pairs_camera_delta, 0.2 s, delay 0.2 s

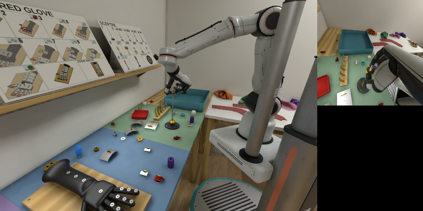R 90 -71 921, -21 74 64, 83 -21 52, 15, tips 25 41 155, 25 90 157, 9 64 90, -14 61 80, -31 59 73. Base. Camera 1281, 0 -93 -37

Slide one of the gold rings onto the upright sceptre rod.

position x=+0 y=+10 z=+5 rotation rx=-0.1 ry=+0.0 rz=+0.0 grip=-15 thumb thumb_x=+0 thumb_y=+5 thumb_z=-1 index index_x=+1 index_y=-4 index_z=-2 middle middle_x=+0 middle_y=+0 middle_z=+0 ring ring_x=+0 ring_y=+0 ring_z=+0 little little_x=+0 little_y=+0 little_z=+0 | base forward=+0 left=+0 turn_left=+0.0
